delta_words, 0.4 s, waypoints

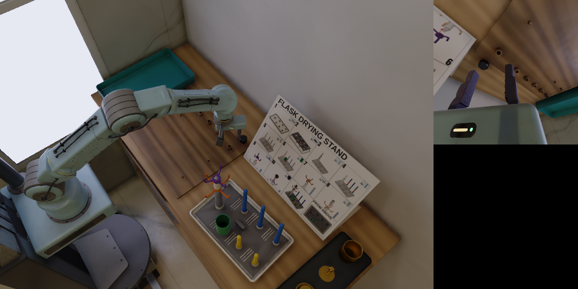R -25 1020 689, -2 100 -5, -100 -3 -8, 50. Base. Camera 1145, -4 84 54, 100 5 0

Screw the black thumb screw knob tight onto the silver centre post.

R right 44 down 44 away 30 tipaway 3 ccw 30 B500501500
